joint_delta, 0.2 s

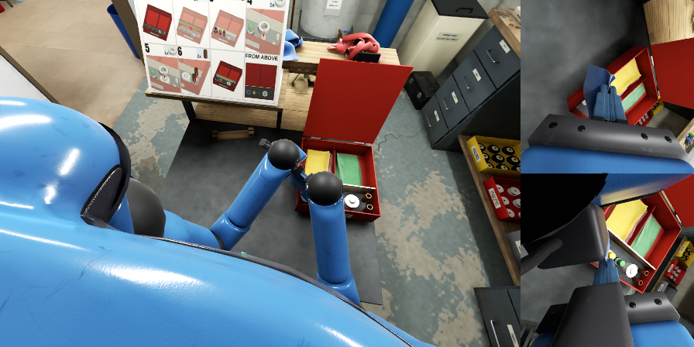R joints -39 5 127 -17 -108 -36, 437 -1 181, 46 2 -89, 82 -41 41, 2. L joints -20 3 128 -7 -103 -97, 486 97 180, 48 -5 -88, 80 -40 45, 3. Torso joints 691. Base. Head 26 60. Camera 89 31 800, 45 22 -87, 44 -90 0

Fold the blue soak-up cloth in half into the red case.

R500500500500500501498 L500500500500500499501 B500500500 E499500
